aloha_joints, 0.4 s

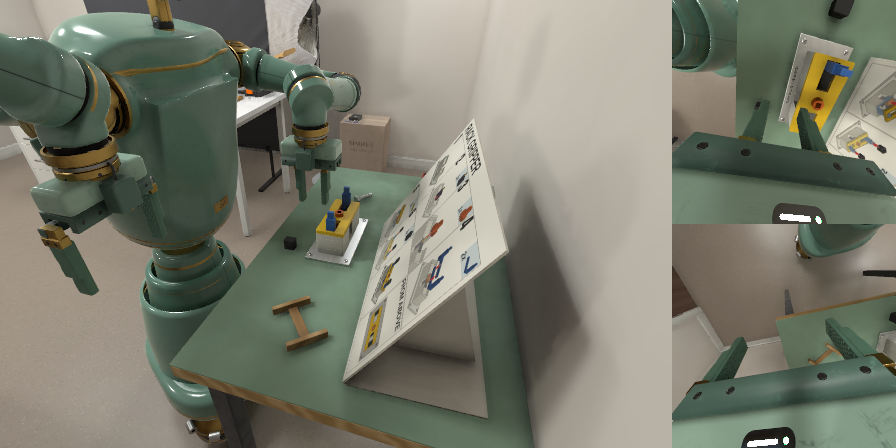R joints 36 132 -26 144 -83 74 -172, 287 -379 973, 0 0 -100, 0 100 0, 110. L joints 92 5 -78 100 127 -129 48, 426 -43 906, 1 0 -100, 100 -1 1, 39. Torso joints 231. Base. Camera 659 -643 1254, -25 80 -55, 96 29 -1
[1.602, 0.088, -1.357, 1.743, 2.210, -2.248, 0.844, 0.36, 0.633, 2.297, -0.452, 2.509, -1.455, 1.293, -2.997, 1.00, 0.231, 0.000, 0.000, 0.000]

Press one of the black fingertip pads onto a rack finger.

[1.532, -0.037, -1.421, 1.720, 2.107, -2.197, 0.912, 0.36, 0.630, 2.295, -0.451, 2.509, -1.457, 1.292, -2.993, 1.00, 0.232, 0.000, 0.000, 0.000]
